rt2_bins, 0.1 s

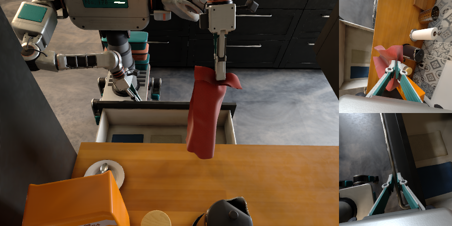R 408 146 827, 16 42 -90, 99 -2 16, 11. L 745 453 1323, 43 10 -90, 90 0 43, 3. Camera 1275 317 1791, -63 -1 -77, -1 100 0

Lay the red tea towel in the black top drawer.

0 115 128 128 128 130 130 255 128 128 128 128 128 128 245
